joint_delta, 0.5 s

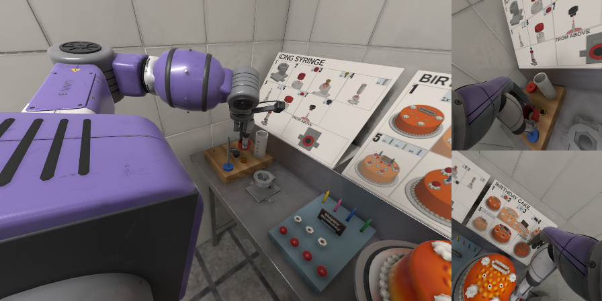R joints 140 33 -61 108 -100 112 -111, 477 -85 386, 0 0 -100, 100 0 0, 96, tips 15 -12 123, 21 106 124, 4 106 125, -13 107 122. L joints 17 102 12 120 61 -81 91, 456 446 157, 0 1 -100, -60 -80 -1, 29, tips 15 -23 124, 23 -67 125, 6 -67 125, -10 -43 55. Torso joints 362. Base. Head 58 35. Camera 153 74 458, 43 69 -58, 85 -53 0

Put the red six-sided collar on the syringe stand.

L455526527571494606430485t501483496i499509498m500508497r500500500 B500500500
